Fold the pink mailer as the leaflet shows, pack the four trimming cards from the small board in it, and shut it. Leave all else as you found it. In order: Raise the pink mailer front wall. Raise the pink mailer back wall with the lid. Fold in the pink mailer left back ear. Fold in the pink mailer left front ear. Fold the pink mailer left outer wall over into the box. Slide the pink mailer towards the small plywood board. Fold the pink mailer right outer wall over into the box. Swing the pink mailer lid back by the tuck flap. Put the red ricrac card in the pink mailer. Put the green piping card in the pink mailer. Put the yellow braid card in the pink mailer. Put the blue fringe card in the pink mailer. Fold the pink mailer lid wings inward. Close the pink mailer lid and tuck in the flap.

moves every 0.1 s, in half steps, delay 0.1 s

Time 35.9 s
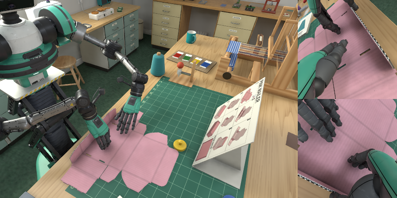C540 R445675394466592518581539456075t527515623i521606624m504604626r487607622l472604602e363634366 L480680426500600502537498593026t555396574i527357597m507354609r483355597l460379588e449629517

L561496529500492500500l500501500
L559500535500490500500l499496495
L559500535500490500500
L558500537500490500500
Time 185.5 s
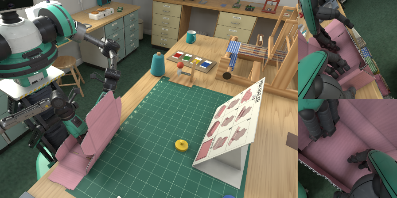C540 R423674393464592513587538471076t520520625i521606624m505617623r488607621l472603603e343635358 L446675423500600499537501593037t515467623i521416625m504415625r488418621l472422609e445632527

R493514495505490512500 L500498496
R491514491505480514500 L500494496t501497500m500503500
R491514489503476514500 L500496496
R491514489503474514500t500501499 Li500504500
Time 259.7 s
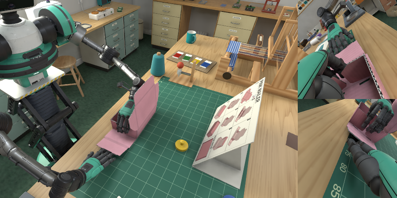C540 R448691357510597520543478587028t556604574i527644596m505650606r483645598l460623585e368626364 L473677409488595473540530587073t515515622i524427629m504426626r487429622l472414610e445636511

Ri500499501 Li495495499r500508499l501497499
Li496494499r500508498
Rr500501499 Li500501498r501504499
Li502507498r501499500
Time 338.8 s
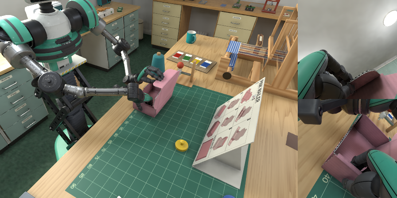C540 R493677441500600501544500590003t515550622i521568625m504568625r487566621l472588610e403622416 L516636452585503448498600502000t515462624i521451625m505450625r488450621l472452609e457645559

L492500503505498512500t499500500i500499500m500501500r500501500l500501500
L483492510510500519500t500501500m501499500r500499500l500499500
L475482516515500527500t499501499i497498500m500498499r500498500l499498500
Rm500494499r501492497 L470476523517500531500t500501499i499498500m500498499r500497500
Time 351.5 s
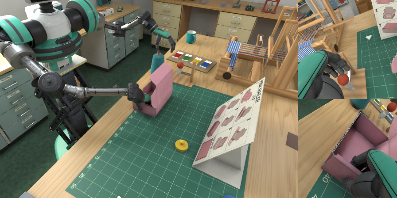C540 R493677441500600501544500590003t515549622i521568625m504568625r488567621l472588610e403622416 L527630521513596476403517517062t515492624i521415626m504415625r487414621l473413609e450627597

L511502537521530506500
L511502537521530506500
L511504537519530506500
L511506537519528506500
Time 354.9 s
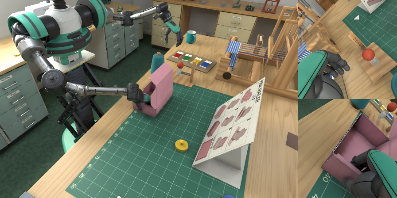C540 R493677441500600500544500590003t515550622i521568625m504568625r488566621l472588610e403624424 L541632554499600499417500556062t515492624i521415626m504415625r487414621l473413609e463616618

R483500467 B499518500
R483500469 B499518500
R483498469e484492483 B499519500
R481498470 B499519500
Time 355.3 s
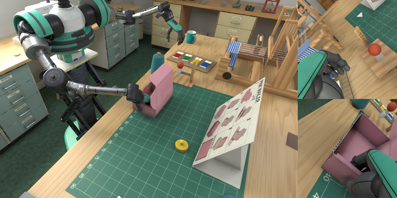C540 R493677440500600501544500590003t515550622i521568625m504568625r488566621l472588610e403624427 L544632560499600500417500556062t515492624i521415626m504415625r487414621l473413609e466616625

R481500466 B499519500
R481500468 B499518500
R481500466 B499519500
R483500465 B499519500
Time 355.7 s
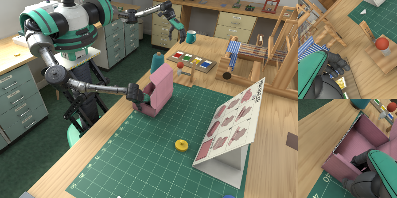C540 R493677441500600501544500590003t515550622i521568625m504568625r488566621l472588610e404623431 L548632567499600499417500556062t515492624i521415626m504415625r487414621l473413609e470616631

R483498465 B499519500
R483498467 B499518500
R481500468 B499518500
R481500468 B499518500
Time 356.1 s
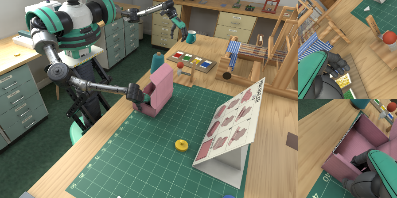C540 R493677440500600501544500590003t515550622i521568625m504568625r488566621l472588610e405622436 L552632573499600499417500556062t515492624i521415626m504415625r487414621l473413609e473616638

R483500467t506535476i499477492r500495499 B499518500
R483498469 B499518500
R483498469 B499518500
R483500469 B499518500
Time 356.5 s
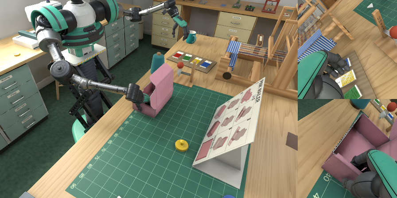C540 R493677440500600501544499590003t515550622i521568625m504568625r487566621l472588610e407622440 L555632580499600499417500556062t515492624i521415626m504415625r487414621l473413609e477616644

R483500469 B499517500
R483500471 B499516500
R485498471 B499515500
R485500471 B499515500
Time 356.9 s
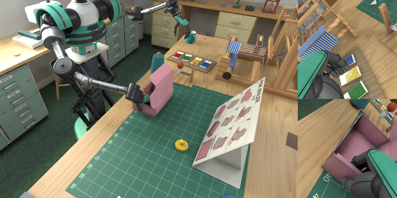C540 R493677440500600501544500590003t515550622i521568625m504568625r487566621l472588610e408621445 L559632586499600499417500556062t515492624i521415626m504415625r487414621l473413609e480616650

R485500473 B499515500
R486500475 B499515500
R488498477 B499514500
R488498479 B499513500
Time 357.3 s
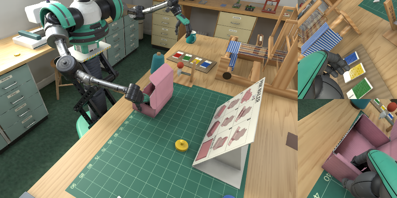C540 R492677440500600501544500590003t515550622i521568625m504568625r487566621l472588610e410621450 L562632591499600499417500556062t515492624i521415626m504415625r487414621l473413609e483616656

R488498479 B500512500
R488500479 B500511500
R490500481 B500510500
R490500483 B499509500
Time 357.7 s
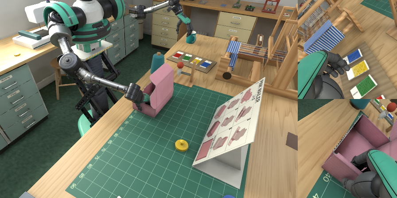C540 R493677440500600501544500590003t515550622i521568625m504568625r487566621l472588610e412620453 L564632595499600499417500556062t515492624i521415626m504415625r487414621l473413609e486616660

R491500485 B499509500
R491500485 B499508500
R493500487 B500507500
R495500488 B500506500
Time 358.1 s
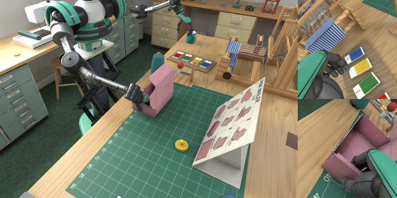C540 R492677440500600501544500590003t516550622i521568625m504568625r487566621l472588610e414619457 L566632599499600499417500556062t515492624i521415626m504415625r487414621l473413609e488616664

R495500490 B500505500
R495498492 B500504500
R495498494 B500503500
B500503500
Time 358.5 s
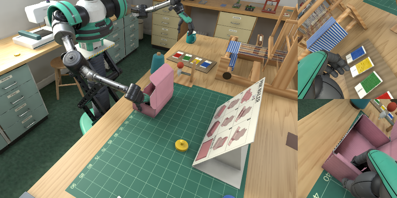C540 R493677440500600501544500590003t516550622i521568625m504568625r487566621l472588610e415619458 L567632600499600499417500556062t515492624i521415626m504415625r487414621l473413609e488616665

R498500498
R500500498
hold
hold
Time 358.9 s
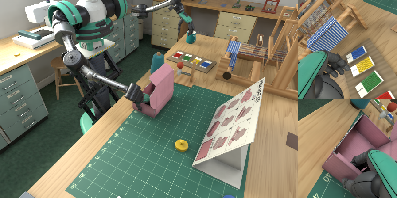C540 R493677440500600501544500590003t516550622i521568625m504568625r487566621l472588610e415619459 L567632601499600499417500556062t515492624i521415626m504415625r487414621l473413609e489616665

hold
hold
hold
R500498500 L500502500
Re495508494 L500510500e502516496
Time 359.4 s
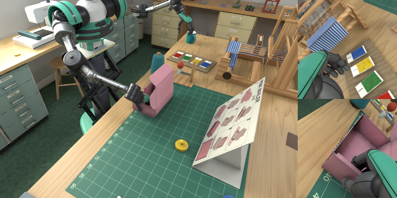C540 R493677440500600501544500590003t516550622i521568625m504568625r487566621l472588610e416619459 L567632601499600499417500556062t515492624i521415626m504415625r487414621l473413609e489616665

R500496500e491516491 L500520500e501530494
Re489524487 L500528500e503540494
Re489528485 L500530498e503544494
Re488532483 L500536500e505550493
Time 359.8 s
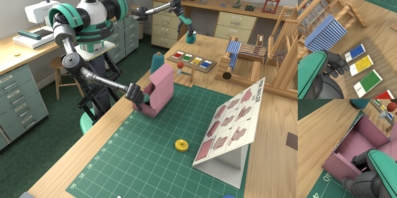C540 R493677440500600500544500590003t516550622i521568625m504568625r487566621l472588610e414621457 L567637601499600500417500556062t515492624i521415626m504415625r487414621l473413609e489621665

Rt505535476i500476491m501491496r501494498e488534483 L500540500e505554493
Re490534483 L500540500e505554493
Re493534485 L500540500e505554493
R500498500e493532485 L500538500e505550493
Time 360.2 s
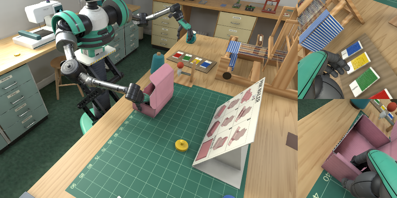C540 R493677440500600500544500590003t516550622i522568625m505567624r488566621l472588610e412628454 L567645601499600499417500556062t515492624i521415626m504415625r487414621l473413609e490632663

Re495530486 L500532500e505546493
R500500500e497524490 L498524500e503540494
L498518502
R498502500e500510496 Le501520494
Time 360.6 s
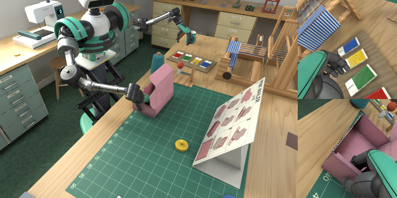C540 R493677440500600500544500590003t516550622i522568625m505567624r488566621l472588610e411634451 L567651601499600499417500555062t515492624i521415626m504415625r487414621l473413609e490642662

R498500500
hold
hold
hold
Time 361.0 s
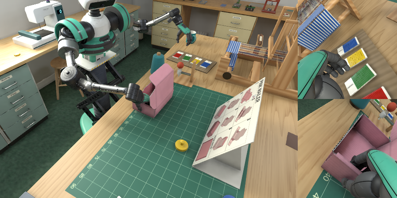C540 R493677440500600500544500590003t516550622i523568625m505567624r488566621l472588610e411636450 L567652601499600499417500556062t515492624i521415626m504415625r487414621l473413609e491644661

hold
L493512507498500500500
Rt503535476m500492497r500495499 L487524511496500500500
L482540518494498503500
L480550522494498503500
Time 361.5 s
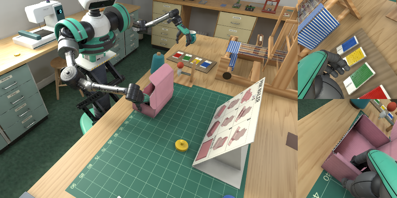C540 R493677440500600501544500590003t516550622i523568625m505567624r488566621l472588610e411636450 L566654602499600498417501556062t515492624i521415626m504415625r487414621l473413609e488647661

L482560522
L486564517496500502500
L491566509
L496564504
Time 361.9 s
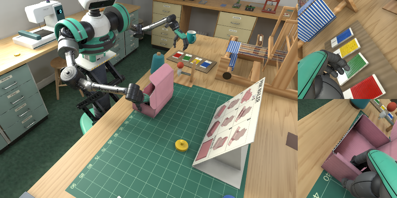C540 R493677440500600501544500590003t516550622i522568625m505567624r488566621l472588610e411636450 L563665606498600495416501555062t515492624i521415626m504415625r487414621l473413609e480655661

L500554500
L500540500
L500522500
hold
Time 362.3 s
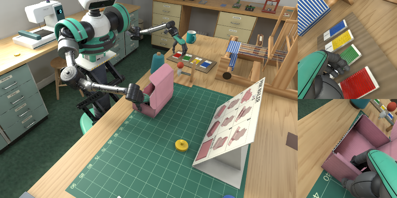C540 R493677440500600501544500590003t516550622i522568625m505567624r488566621l472588610e411636450 L562676606497600494416501555062t515492624i521415626m504415625r487414621l473413609e475659660

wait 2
L500500500
L500504500
L500506500
L498508500
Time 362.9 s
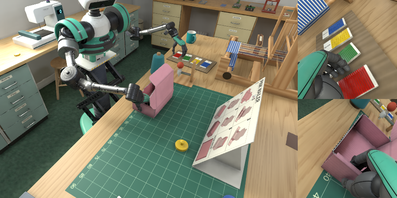C540 R493677440500600501544500590003t516550622i522568625m505567624r488566621l472588610e411636450 L562678606497600494416501555062t515492624i521415626m504415625r487414621l473413609e475660660

hold
L498504500
L500500500m501500500
hold
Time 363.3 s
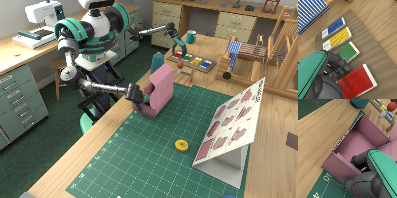C540 R493677440500600501544500590003t516550622i522568625m505567624r488566621l472588610e411636450 L562679606498600494416501555062t515492624i521415626m503414625r487414621l473413609e474660660

hold
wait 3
Lt500494500i500504499m500505500r500505500l500506500
Li500504500
Li500505500r500505500l499506500
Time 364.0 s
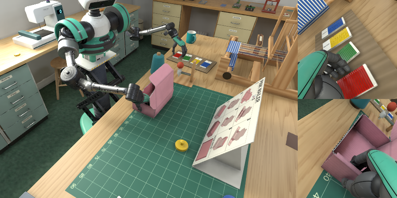C540 R493677440500600501544500590003t516550622i522568625m504567624r488566621l472588610e411636450 L562679606498600494416501555058t515489624i521417625m504416625r487417621l473416609e474660660

Lt500496500i500505500m500505500r500505500l499506500
Lt500496500i500505500r500505500l500506500
Lt500496500i500505500m500505500r500505500l500506500
Lt500501500i500499500m500505500r500505500l500506500
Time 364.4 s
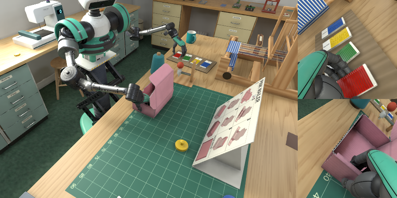C540 R493677440500600501544500590003t516550622i522568625m504567624r488566621l472588610e411636450 L562679606498600494416501555048t515485624i521422625m504422625r488423621l473424609e474660660

Li500499500r500499500l500505500
Lt500497500i500502500m500499500r501500500l500499500
L500502502t500489499i500505500m500499500r500501500l500498500
Lt500484498i500508499m500501500
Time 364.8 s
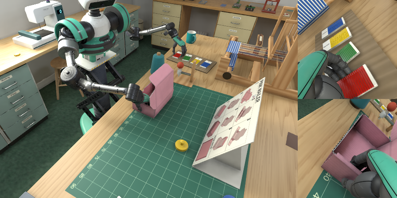C540 R493677440500600501544500590003t516550622i522568625m504567624r488566621l472588610e411636450 L562679606497600494416501555048t515486624i521423625m504424625r488424622l473427609e474660660

L500502500t500484498i500508499m500503500
Li500509498m500505499r500502500l500501500
Ri497475491m500493498r501494498 Lr500503499
hold
Li500509499
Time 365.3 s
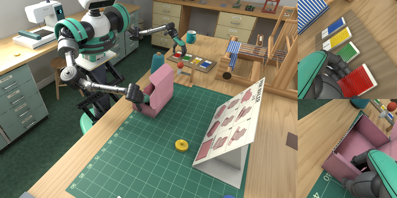C540 R492677440500600501544500590003t515550622i520568625m504567625r488566621l472588610e411636450 L562679606498600494416501555045t515484624i521424625m504424625r487424621l473427609e474660660

hold
hold
L498498500
L498492500
L500486500
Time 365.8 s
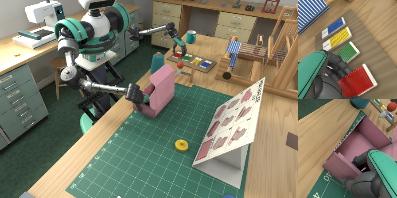C540 R492677440500600501544500590003t515550622i519568625m504567625r488565621l472588610e411636451 L562679606497600494416501555045t515484624i521424625m504424625r487424621l473427609e474660660

L500478500
L500472498
L498466496
L499464494
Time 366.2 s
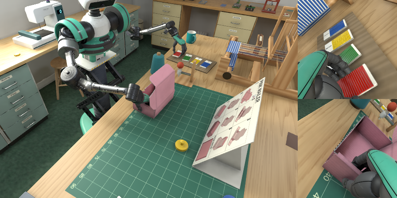C540 R493677440500600501544500590003t515550622i519568625m504567625r488565621l472588610e411636450 L562675606497600494416501555045t515484624i521424625m504424625r487425621l473427609e476659660

L499466492
L499478494
hold
hold
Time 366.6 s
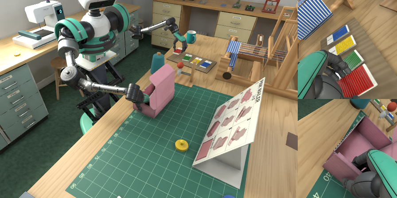C540 R493677440500600501544500590003t515550622i519568625m504567625r488565621l472588610e411636450 L562669605498600494416501555045t515484624i521424625m504424625r487425621l473427609e478657660

hold
L503484490498500496500
L510466475497498494500
L514446457495498490500
L515436444493498491500
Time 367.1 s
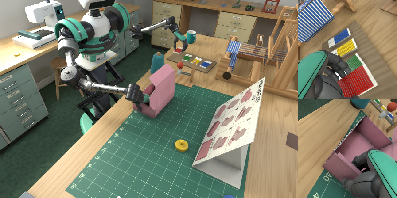C540 R493677440500600501544500590003t515550622i519568625m504567625r488565621l472588610e411636450 L563666603500600493416503554045t515484624i521424625m504424625r487425621l473427609e480656660

L512430435491498489500
L512432429493498489500
L507440423493498487500
L505444421491500487500
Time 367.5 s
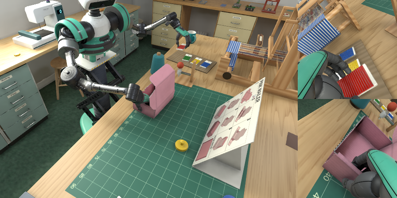C540 R493677440500600501544500590003t515550622i519568625m504567625r488565621l472588610e411636450 L566653590507599489416512553045t515484624i521424625m504424625r487425621l473427609e489651658

L498450418491500487500
L496454414491500487500
L492460410493500489500
L488466409493500491500
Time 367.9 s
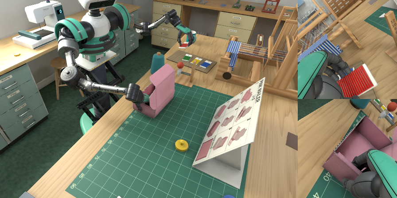C540 R493677440500600500544500590003t515550622i518568625m504567625r488565621l472588610e411636450 L566642573515597484417522552045t515484624i521424625m504424625r487425621l473427609e498647652

Rt503535477i502475491r500495499 L481478407
L473488408
L462494409498502498500t499484498r501502500
L452496414
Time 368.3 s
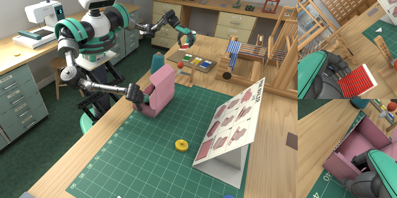C540 R493677440500600500544500590003t516550622i522568625m504567625r488565621l472588610e411636450 L563638555519596481418526551045t515484624i521424625m504424625r487425621l473427609e506647640

L444496417
L441496421
L437498423
L435500426
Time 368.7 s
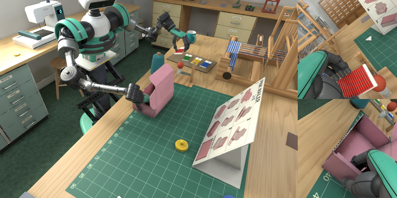C540 R493677440500600500544500590003t516550622i522568625m504567625r488565621l472588610e411636450 L552637538520596480419527551045t514484625i521424625m504424625r488424621l473427609e510649626

L433500426
L431502428500500502500
L428508434502500504500t501485498r500502500
L426514441502500504500
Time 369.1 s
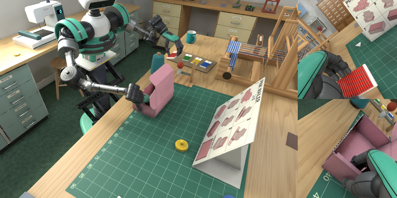C540 R493677440500600500544500590003t516550622i522568625m504567625r488565621l472588610e411636450 L539637523520596480418527551045t514484625i521424625m504424625r488424621l473427609e511650612

L426522443503500506500
L428526442505500508500
L436528436505500510500
L443528427505502510500
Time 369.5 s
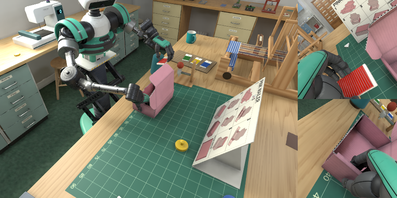C540 R493677440500600500544500590003t516550622i522568625m504567625r488565621l472588610e411636450 L524641511516597483417523551045t515484625i521424625m504424625r488424622l473427609e509651599

L452528418505500508500e483490429
L456530416505500508500e496470436
L462532415505500508500e507450445
L468536415505502510500e509440449
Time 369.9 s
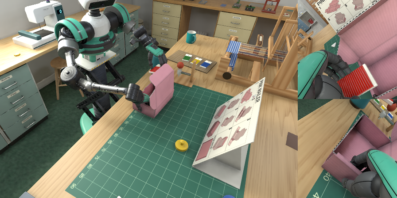C540 R493677440500600500544500590003t516550622i522568625m504567625r488565621l472588610e411636450 L513647495510599487416516552045t515484625i521424625m504424625r488424622l473427609e506649585

L478540414507500513500e501440448
L490546417507500515500t502484498i499508499
L509554427505500514500e477484452
L524566438503500510500
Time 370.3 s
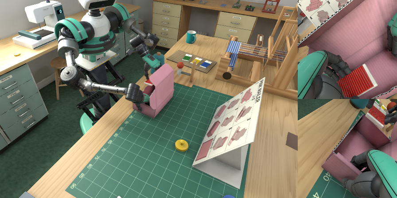C540 R493677440500600500544500590003t516550622i522568625m504568625r488565621l472588610e411635450 L508656478502600492415506553045t515484625i521424625m504424625r488424622l473427609e506638573

L530578459
L522586476
L513576491t500485497i500509498r500502500
L506556497
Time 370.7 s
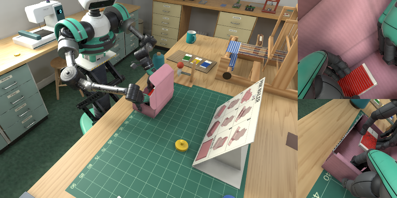C540 R493677440500600501544500590003t516550622i522568625m504567625r488566621l472588610e411636450 L512671469498600495415501553045t516484625i520424625m504424625r488424622l473427609e501641568

L502530502
L500512502
hold
hold
